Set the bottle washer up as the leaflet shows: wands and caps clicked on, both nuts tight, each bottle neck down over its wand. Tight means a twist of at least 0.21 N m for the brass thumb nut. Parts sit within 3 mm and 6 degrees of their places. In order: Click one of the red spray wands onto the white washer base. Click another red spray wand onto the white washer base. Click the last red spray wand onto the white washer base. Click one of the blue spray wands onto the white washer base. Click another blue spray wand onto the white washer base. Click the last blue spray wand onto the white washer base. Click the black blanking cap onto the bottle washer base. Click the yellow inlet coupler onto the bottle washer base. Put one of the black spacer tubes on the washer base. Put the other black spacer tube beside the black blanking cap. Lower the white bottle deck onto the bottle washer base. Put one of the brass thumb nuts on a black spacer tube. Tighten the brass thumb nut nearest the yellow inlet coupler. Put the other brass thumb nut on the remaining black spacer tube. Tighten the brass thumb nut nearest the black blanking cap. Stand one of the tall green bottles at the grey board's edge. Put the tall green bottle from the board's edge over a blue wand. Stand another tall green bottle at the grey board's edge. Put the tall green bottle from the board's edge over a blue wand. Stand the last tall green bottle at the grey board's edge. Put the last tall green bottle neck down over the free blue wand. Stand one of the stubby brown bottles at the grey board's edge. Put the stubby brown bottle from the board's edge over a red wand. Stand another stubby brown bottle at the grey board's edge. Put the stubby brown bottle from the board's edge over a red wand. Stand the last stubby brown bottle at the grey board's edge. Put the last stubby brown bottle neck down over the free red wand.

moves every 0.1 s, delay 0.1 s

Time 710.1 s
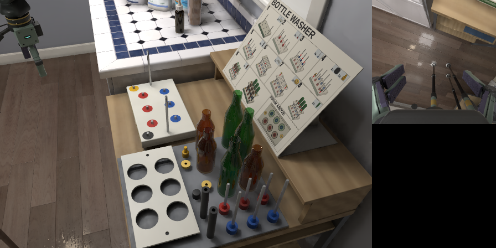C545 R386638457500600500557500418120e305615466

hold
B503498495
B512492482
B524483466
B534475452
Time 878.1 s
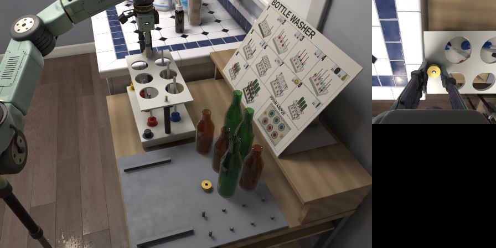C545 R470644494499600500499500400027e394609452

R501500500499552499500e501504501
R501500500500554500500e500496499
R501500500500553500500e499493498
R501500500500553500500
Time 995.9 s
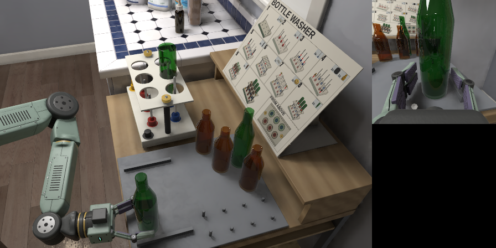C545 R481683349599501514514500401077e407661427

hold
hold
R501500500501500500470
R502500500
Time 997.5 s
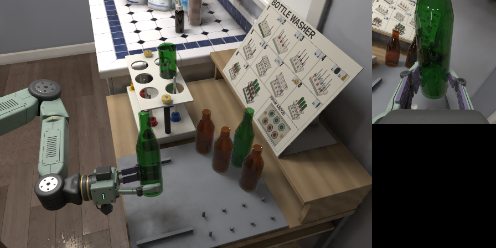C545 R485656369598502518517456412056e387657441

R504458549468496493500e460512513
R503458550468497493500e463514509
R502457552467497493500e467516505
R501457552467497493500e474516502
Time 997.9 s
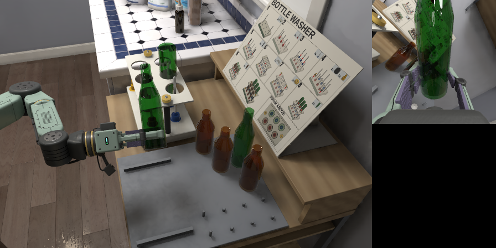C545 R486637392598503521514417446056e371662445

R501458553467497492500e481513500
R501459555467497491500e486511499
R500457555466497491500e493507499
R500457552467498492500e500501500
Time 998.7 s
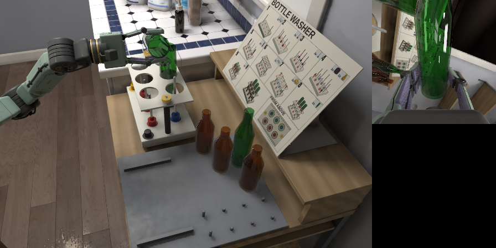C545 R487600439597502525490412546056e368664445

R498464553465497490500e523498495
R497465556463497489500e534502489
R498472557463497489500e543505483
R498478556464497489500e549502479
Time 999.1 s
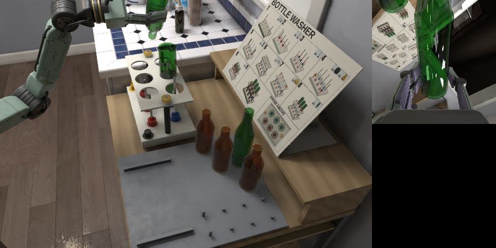C545 R485585464596501527477452585056e382663441

R500487552465497489500e547500477
R501497543471497491500e539499478
R501510530481497494500e527507480
R500521517490498497500e516515483
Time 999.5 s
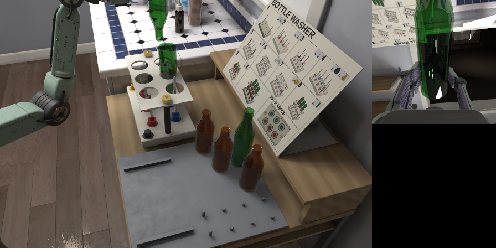C545 R485583483596500528472497596056e398663433

R500520508496498499500e512516484
R500514503e510511487
R500507500e506506492
Re502502497
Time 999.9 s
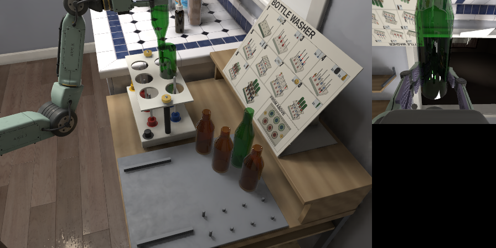C545 R485590485595500530470500595056e402669427

hold
hold
R500508499
R501517498501500499500
R501524498
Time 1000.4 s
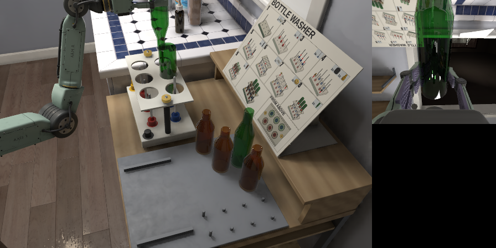C545 R485593485595500530470500595056e402672426

R501528499
R500529500
R500531499
R500531499
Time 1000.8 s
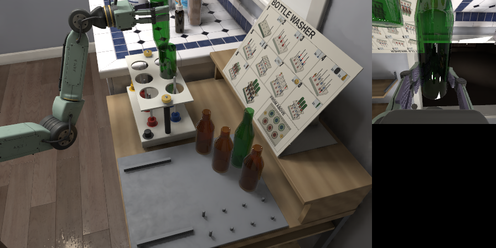C545 R485606484595499530470500595056e399682421

R501530500e490520492
R502530502
R501531502
R500529501
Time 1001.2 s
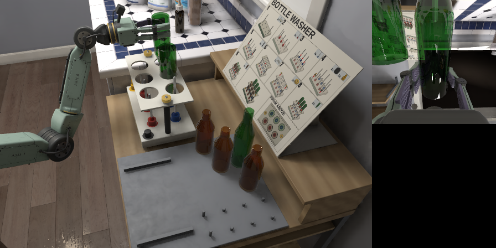C545 R486621485595499530470500595056e395691417

R499526500
R500519500
R501512499
R500506499
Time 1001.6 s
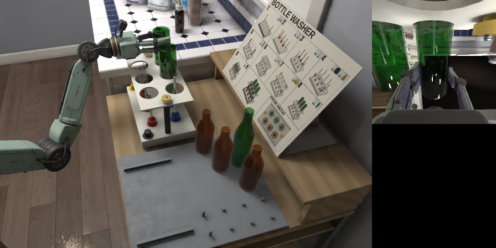C545 R486630485595499530470500595056e393696413

hold
hold
hold
R499501499
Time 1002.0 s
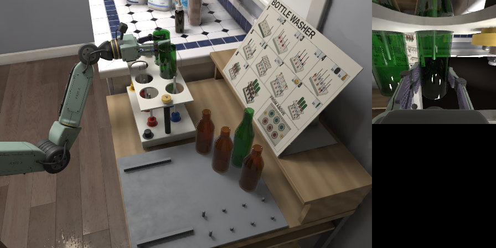C545 R486631485595499530470500595056e393696413

R498502499
R498503499
R499503500
R500502500
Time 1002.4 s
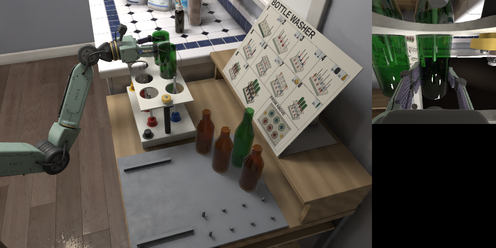C545 R485632484595499530470500595056e392697412

hold
hold
hold
R500500500500500501515
R500500500500500501509
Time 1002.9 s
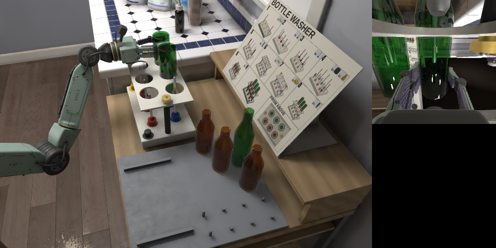C545 R485632484595499530470500595057e392697412

R500499500
hold
hold
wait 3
R500494500
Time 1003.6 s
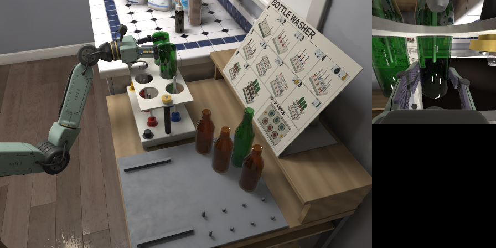C545 R485632484595500530470499595066e392697412

R500482500
R501470500
R501461500501500500500e509477517
R501455497505500502500
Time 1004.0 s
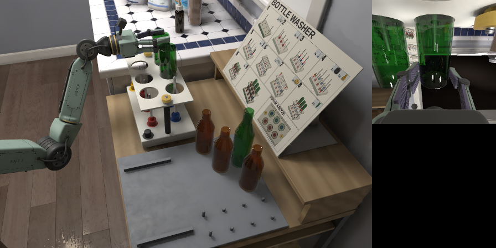C545 R485623484595499530470499595065e396690417

R501448492510501505500
R503453487515501508500
R505469482521501511500
R508487476528502513500e497487511
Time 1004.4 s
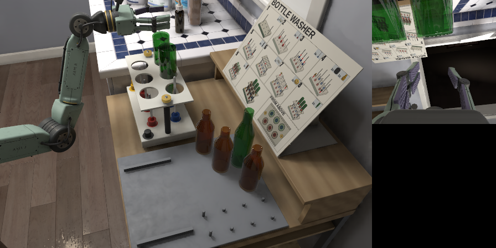C545 R487603480596503529472479594066e400677425

R510500469533503516500e493495508
R513508464537504518500e494498506
R517512464537506517500e495499505
R521513462537507517500e498495504
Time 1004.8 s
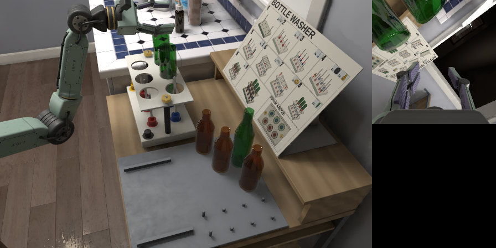C545 R493604464595514528492424565065e397675428

R524510459537507518500e503489504
R528507456537508518500e506483505
R529507456536510518500e508479506
R527509458536511518500e507478506
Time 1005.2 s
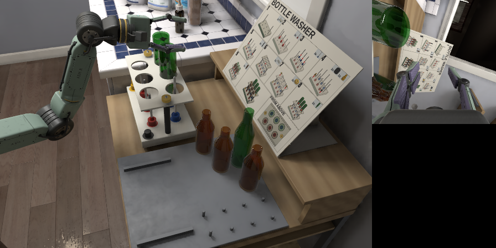C545 R504607448593523528518404520065e399669430

R523511460536511517500e507478505
R521513459535513517500e507478504
R521517459534514517500e508478502
R522520461534515517500e508479501
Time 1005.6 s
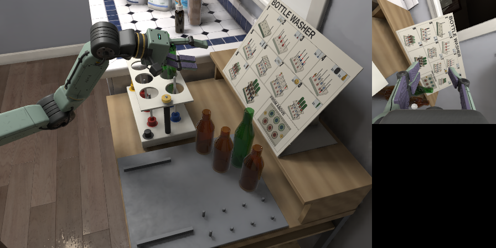C545 R514613429590533527542417463066e402659431

R525524460535517518500e510478499
R527526461534517517500e514477495
R528527461533517516500e516476492
R528526463531518516500
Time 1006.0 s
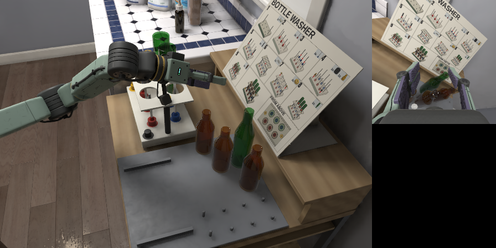C545 R526624412586543526544462419066e409649429

R525523471526515513500
R521518481518511509500
R517513493508506504500
R512507501502503501500
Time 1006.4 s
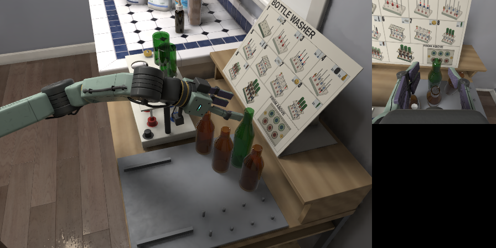C545 R537633401583550526530500405066e415643424

R505503501
hold
hold
hold
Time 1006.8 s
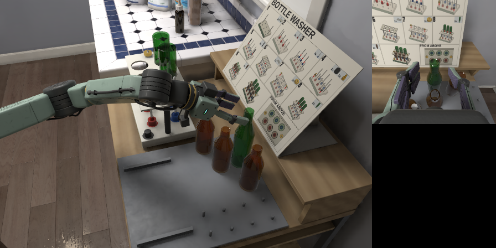C545 R539635402583550525528500404066e415643424

R507503501
R515506502
R517509503e507497493
R516509504
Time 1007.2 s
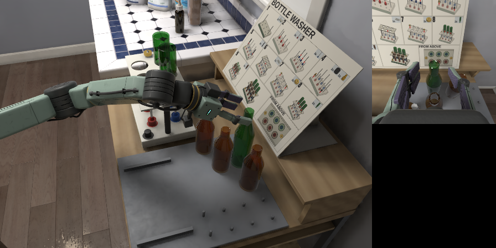C545 R544637403583550524528500404066e417643422

R514508505
R513508504
R508505502
R502501501
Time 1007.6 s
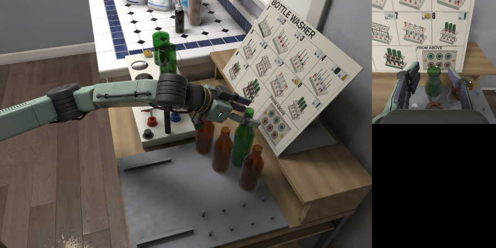C545 R549640404583550524528500404066e420643419

hold
hold
R500500500500500500460
R500500500500500500460
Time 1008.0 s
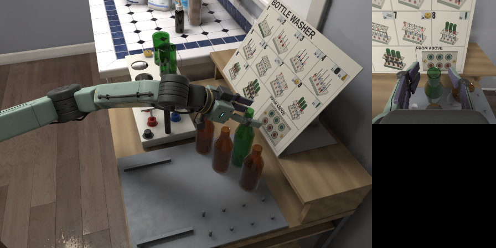C545 R549640404583550524528500404065e419643419

R500500500500500500460
R500500500500500500460
R500500500500500500461
hold
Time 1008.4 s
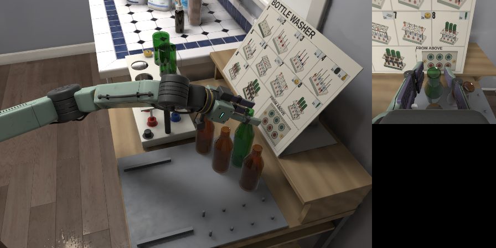C545 R549640404583550524528500404034e420643419

hold
hold
hold
hold
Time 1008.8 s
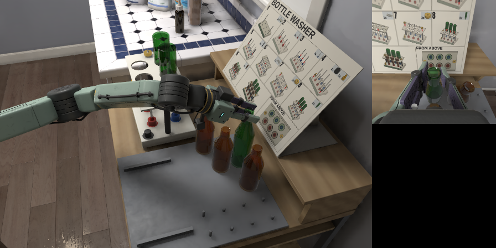C545 R549640404583550525528500404026e419643419

hold
hold
R501485499
R501468499
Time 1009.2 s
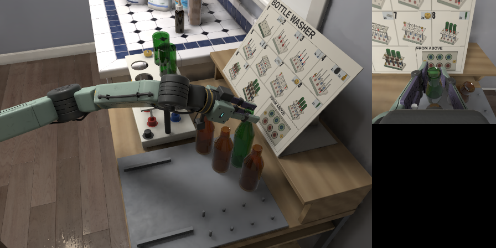C545 R550638404583550525528500404026e420642419

R499454499e506471495
R498448499e505466494
R498445500e505466491
R498444498e505466488
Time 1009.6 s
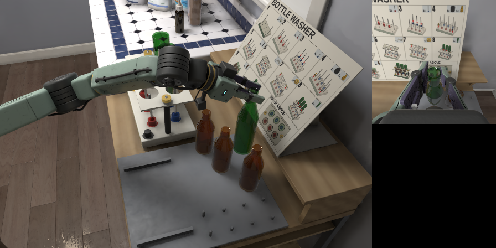C545 R549617404583550524528500404026e423628416

R497444494e505467485
R496445491501500498500e504465485
R493448487501501498500
R489453484
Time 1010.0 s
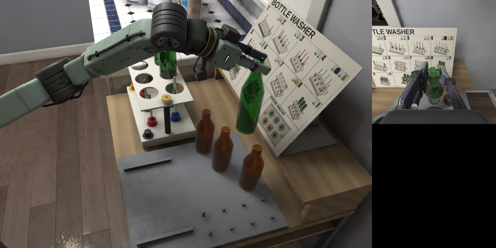C545 R547593400584549524527500404026e424613409

R485467479500502498500
R482485475501502497500
R478507473501503497500
R474524470500503498500
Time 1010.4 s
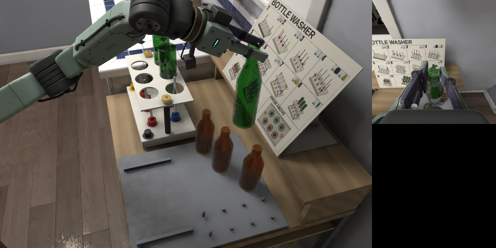C545 R539585389586546522524501403026e423612410

R473534472500503499500e492525521
R474537473500503500500e492524518
R472538473e493523515
R470536473500502501500
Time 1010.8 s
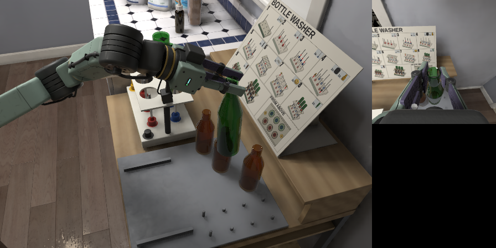C545 R527601377588544518520500402026e420623418

R465532475500502502500
R460528477499502503500
R455523478499502504500e493510509
R452520477499501504500e494505507
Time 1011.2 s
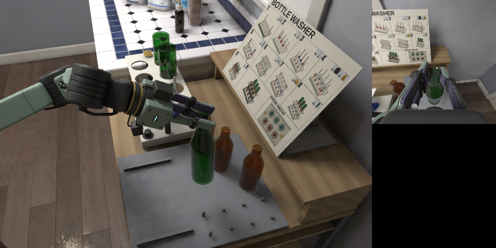C545 R510613366587548515517501401026e417630423

R456523478499501502500e497510503
R460529476500502501500e498515503
R462532478
R462533480500501501500e496507504
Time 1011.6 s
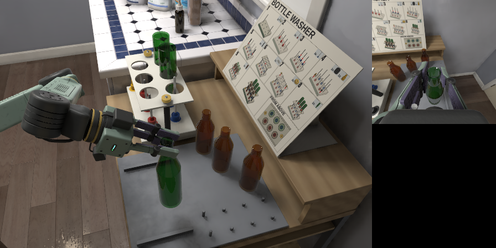C545 R492624356586549513515501401026e415636424

R469531485e493496508
R476528491
R487522496
R496515499
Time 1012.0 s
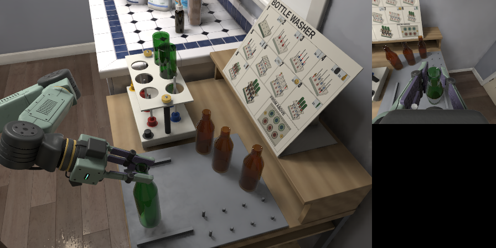C545 R482636351586549513515501401026e413637427

R499508499
hold
hold
R500499500
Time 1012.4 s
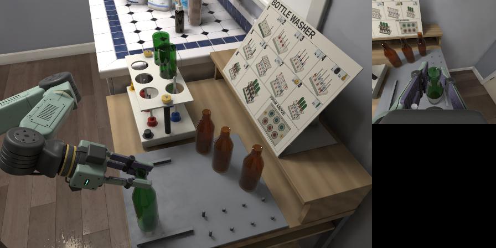C545 R481638351586550513515501401026e413639427

hold
R500503500
R501506500500500501500e497501502
R501505500
hold
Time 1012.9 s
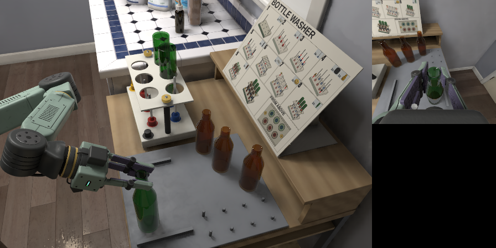C545 R482640351586550513515501401026e413639427

hold
hold
R500497500500500500540
R500497500500500500540
R499499500500500500540
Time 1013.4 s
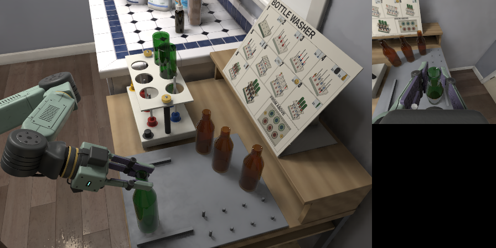C545 R482639351586550513515501401028e413639427

R499500500500500500540
R500500500500500500540
hold
hold
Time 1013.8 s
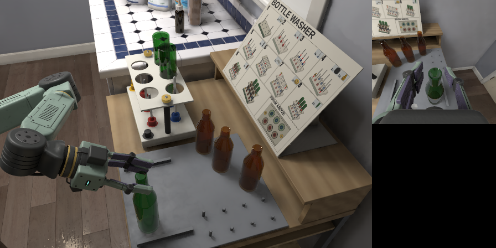C545 R482639351586550513515501401059e413639427

hold
hold
hold
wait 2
R500502500500500499500
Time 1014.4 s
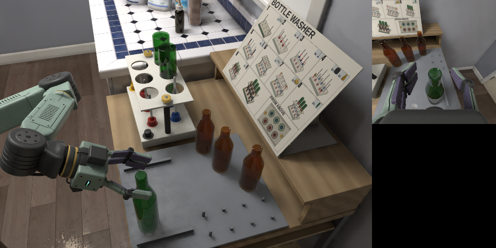C545 R482639351586550513515501401077e413639427

R500512500500500496500
R500524499501500492500
R500535500501500488500e487522509
R500543502502500486500e483525511
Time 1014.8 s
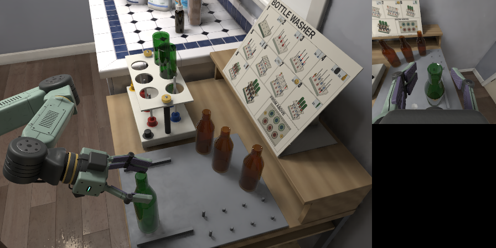C545 R482649351591540514515500401077e409645429

R500544501502500485500e484526508
R500545500502501484500e486527504
R500545499502501484500e489526501
R500542500501500485500e492524498
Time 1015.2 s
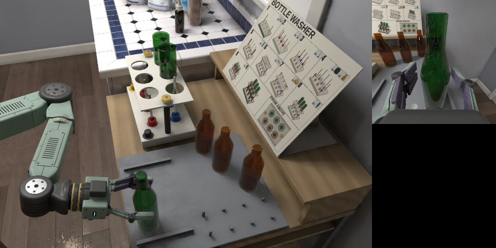C545 R482669351598517514514500401077e404657431

R500535499501500488500e495520496
R500525499501500491500e498514496
R500517499501500494500
R500510500501500496500
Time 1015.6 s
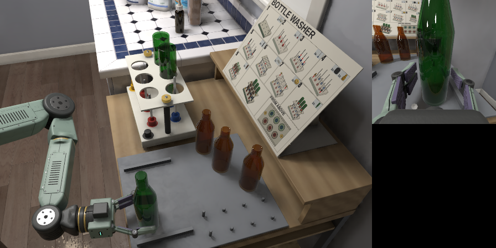C545 R482680351599503514514500401077e402664429

R500505500
hold
hold
hold
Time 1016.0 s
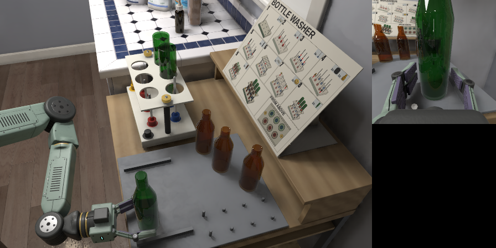C545 R482682350599500514514500401077e402665429

hold
hold
R500501501
R500502501
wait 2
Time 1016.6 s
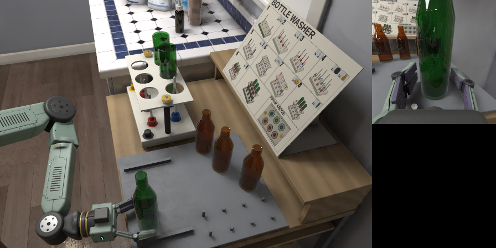C545 R482683351599500514514500401077e402665429

R500500500500500500469
hold
hold
hold
hold
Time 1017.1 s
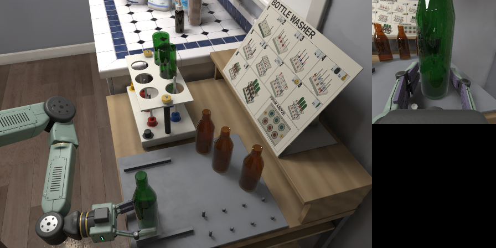C545 R482683351599500514514500401060e402665429

hold
hold
hold
hold
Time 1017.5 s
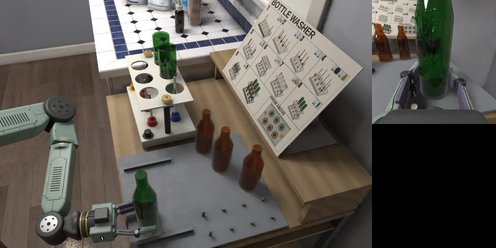C545 R482683351599500514514500401056e402665429

hold
R500488500
R500475501498500500500
R502466509491499499500e493491509
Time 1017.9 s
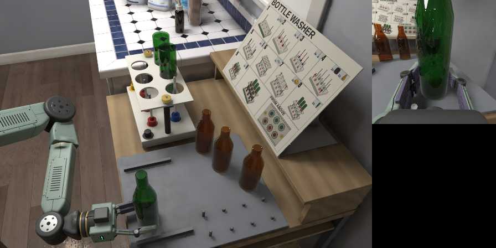C545 R482679351599500514514500401056e402664430

R505461517482499497500e484496513
R507455525472498496500e475504515
R508451532466497495500e471511513
R508450536464497494500e471515510
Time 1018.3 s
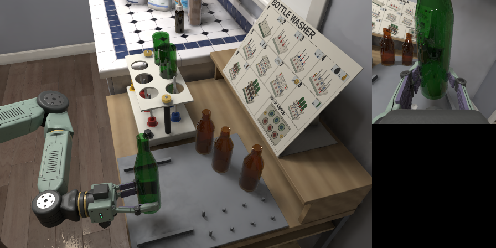C545 R484661360599502517516467407056e392665435

R508449538462497493500e474519505
R508450539462497492500e481520500
R509452541463496492500e489518496
R509454542463496491500e494517494
